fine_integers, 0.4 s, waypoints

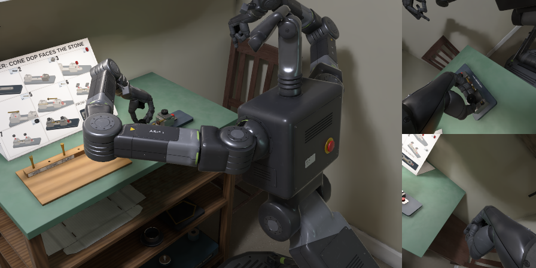R 431 -235 254, 0 0 -100, 100 0 0, 0, tips 22 44 80, 18 48 125, 6 44 75, -10 40 66, -22 38 59. L 501 167 74, 0 0 -100, 18 98 0, 21, tips 13 -28 124, 24 -63 125, 5 -64 125, -10 -43 56, -22 -42 51. Camera -457 898 810, 57 -61 -55, -72 -69 2
43123,-23495,25377,22192,22187,-47,0,2156,4399,8030,1767,4775,12457,616,4380,7463,-1018,3987,6600,-2239,3834,5928,50109,16667,7388,-2891,-31245,-31,2063,1296,-2786,12431,2402,-6332,12542,530,-6366,12526,-1001,-4289,5558,-2183,-4168,5097

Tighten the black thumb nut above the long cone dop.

43131,-23388,25391,22192,22187,-48,0,2135,4413,8065,1725,4844,12440,636,4326,7496,-1022,3992,6665,-2236,3835,5921,50116,16856,7323,9227,-30007,-94,3542,1467,-2191,12434,2413,-7328,12455,630,-7261,12466,-1001,-4089,5959,-2183,-3968,5497
